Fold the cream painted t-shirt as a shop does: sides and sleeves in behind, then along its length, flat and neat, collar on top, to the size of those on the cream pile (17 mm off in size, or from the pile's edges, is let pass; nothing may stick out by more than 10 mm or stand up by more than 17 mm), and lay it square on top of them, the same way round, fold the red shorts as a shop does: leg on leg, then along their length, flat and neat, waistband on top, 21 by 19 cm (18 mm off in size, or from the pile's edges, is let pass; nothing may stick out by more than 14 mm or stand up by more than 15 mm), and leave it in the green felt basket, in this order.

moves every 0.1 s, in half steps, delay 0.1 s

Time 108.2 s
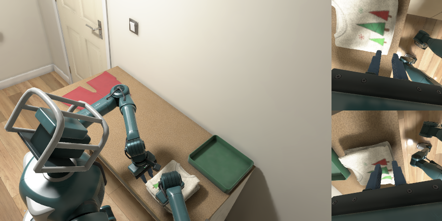C542 R528738380506598520429519432025e539692295 L505737403525597499429518431026e466681473

hold
hold
hold
L503502517501498503494
L508502530
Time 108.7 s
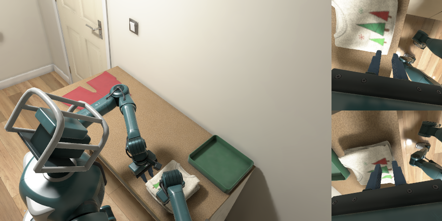C542 R528738380506598520429518432025e539692296 L505737404524597499430517431023e465681474

L511504538501498503500
L512506541501496503500
L514508546500496504500
L517510549500496504500
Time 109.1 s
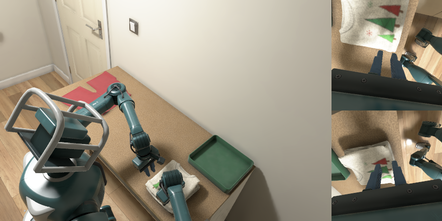C542 R528738380506598520429518432025e539692296 L507738412522598500431516430020e462682478

L521512551500496504500
L523514552500496504500
L524516555500496504500
L525518555500496504500
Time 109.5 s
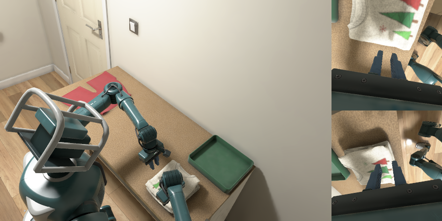C542 R528738380506598520429518432025e539692296 L512741423518598500432513428020e457685482

L530520560500498504500
L536524565500498504500
L537530563499498506500
L535534558499498506500e503514499
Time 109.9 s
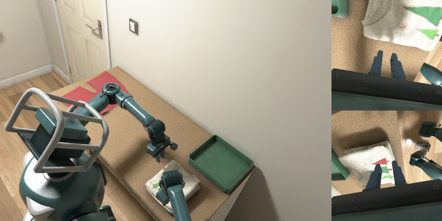C542 R528738380506598520429518432025e539692296 L518746437514599500433510426020e454688485

L530536546500500504500e506508496
L523534532500500504500e509514495
L513534519e509516495
L507534508
